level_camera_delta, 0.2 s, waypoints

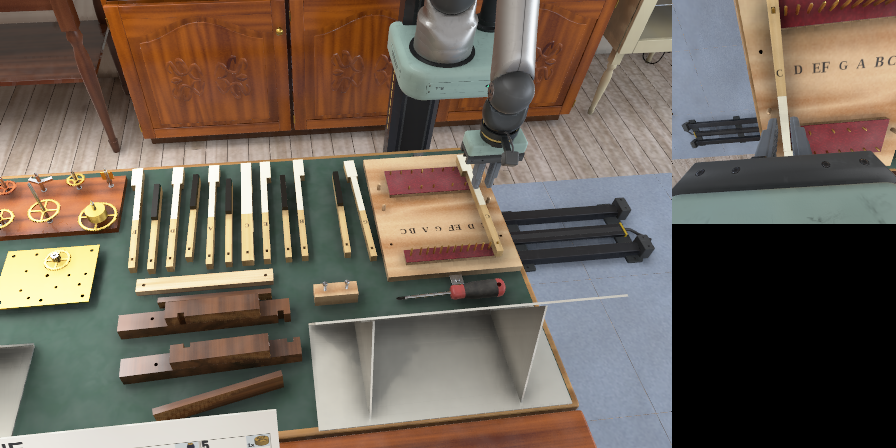R 317 810 804, 0 100 0, -99 0 -11, 16. Base. Camera 891, 2 76 65, 100 -2 0

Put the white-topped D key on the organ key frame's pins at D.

R500491500499500500500
